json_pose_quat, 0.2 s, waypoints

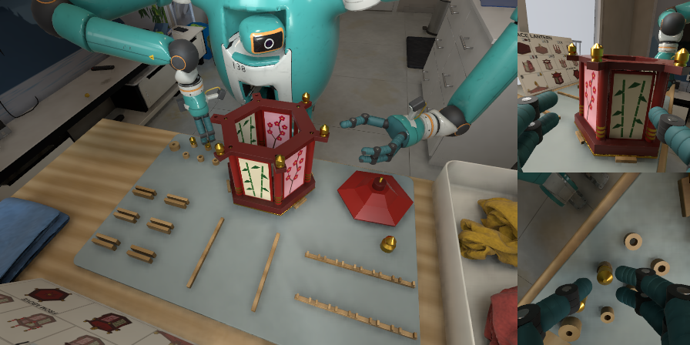R 290 -117 845, 0 0 -100, 71 71 0, 22, tips 0 -20 145, 12 19 146, -12 19 146. L 302 296 935, 50 -86 0, -86 -50 0, 89, tips 0 54 145, 12 -53 146, -12 -53 147. Base. Camera 796 265 1340, -62 -27 -74, -33 94 -7
{"right": {"position": [0.290, -0.117, 0.845], "rotation": [0.001, 0.384, 0.923, 0.000], "gripper": 0.022, "thumb": [0.000, -0.020, 0.145], "index": [0.012, 0.019, 0.146], "middle": [-0.012, 0.019, 0.146]}, "left": {"position": [0.302, 0.296, 0.935], "rotation": [0.353, 0.613, -0.352, 0.613], "gripper": 0.089, "thumb": [0.000, 0.054, 0.145], "index": [0.012, -0.053, 0.146], "middle": [-0.012, -0.053, 0.147]}, "base": [0.000, 0.000, 0.000]}

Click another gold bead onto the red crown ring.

{"right": {"position": [0.290, -0.118, 0.841], "rotation": [0.002, 0.384, 0.923, 0.001], "gripper": 0.023, "thumb": [0.000, -0.021, 0.145], "index": [0.012, 0.020, 0.146], "middle": [-0.012, 0.020, 0.146]}, "left": {"gripper": 0.090}}
